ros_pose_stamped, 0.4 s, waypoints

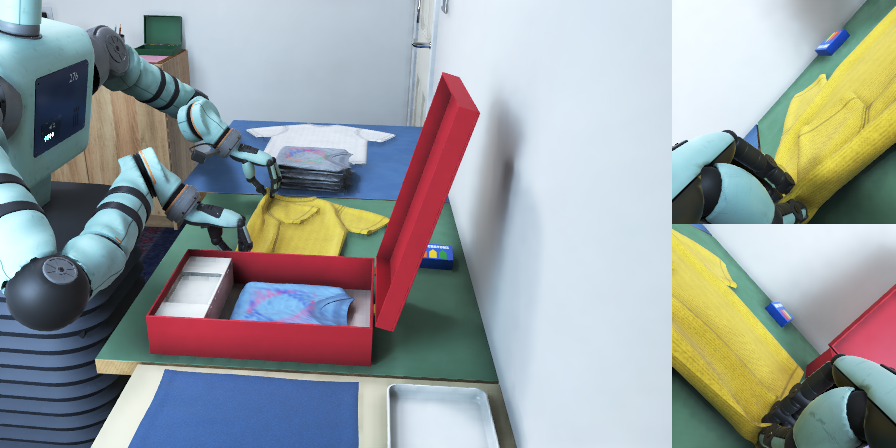R 441 -106 23, 25 0 -97, 97 0 25, 0, tips 15 32 104, 18 43 106, 6 41 104. L 441 188 25, 26 0 -97, -97 0 -26, 0, tips 14 -34 103, 17 -47 105, 3 -41 104. Base. Camera 663 -1020 512, -6 91 -41, 100 7 2
right_pose: {position: {x: 0.4408, y: -0.1064, z: 0.0228}, orientation: {x: 0.701, y: 0.702, z: 0.091, w: 0.090}}
right_gripper: {position: 0.0000}
right_thumb: {thumb_x: 0.0148, thumb_y: 0.0323, thumb_z: 0.1042}
right_index: {index_x: 0.0184, index_y: 0.0434, index_z: 0.1059}
right_middle: {middle_x: 0.0063, middle_y: 0.0408, middle_z: 0.1042}
left_pose: {position: {x: 0.4408, y: 0.1876, z: 0.0254}, orientation: {x: -0.702, y: 0.701, z: -0.092, w: 0.092}}
left_gripper: {position: 0.0000}
left_thumb: {thumb_x: 0.0140, thumb_y: -0.0342, thumb_z: 0.1030}
left_index: {index_x: 0.0172, index_y: -0.0468, index_z: 0.1052}
left_middle: {middle_x: 0.0028, middle_y: -0.0411, middle_z: 0.1036}
base: {forward: 0.0000, left: 0.0000, turn_left: 0.000}

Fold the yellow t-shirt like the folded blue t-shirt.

right_pose: {position: {x: 0.4383, y: -0.1061, z: 0.0205}, orientation: {x: 0.701, y: 0.702, z: 0.090, w: 0.089}}
right_thumb: {thumb_x: 0.0170, thumb_y: 0.0612, thumb_z: 0.0888}
right_index: {index_x: 0.0154, index_y: 0.0223, index_z: 0.0947}
right_middle: {middle_x: 0.0039, middle_y: 0.0345, middle_z: 0.1002}
left_pose: {position: {x: 0.4381, y: 0.1873, z: 0.0231}, orientation: {x: -0.702, y: 0.701, z: -0.091, w: 0.091}}
left_thumb: {thumb_x: 0.0165, thumb_y: -0.0598, thumb_z: 0.0891}
left_index: {index_x: 0.0165, index_y: -0.0272, index_z: 0.0957}
left_middle: {middle_x: 0.0039, middle_y: -0.0351, middle_z: 0.0997}
